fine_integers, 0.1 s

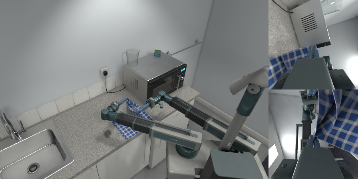R 291 512 1105, -73 68 -11, 6 -10 -99, 3. L 405 652 1103, 88 -47 -11, -1 -25 97, 1. Camera -704 448 2107, 78 9 -62, 12 -99 0
29060,51224,110510,-15903,-6581,6374,271,40450,65247,110341,16250,7332,9669,87

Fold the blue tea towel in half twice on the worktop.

31290,48840,112591,-15105,-6251,6598,38,42691,62879,112548,15312,6958,9751,0
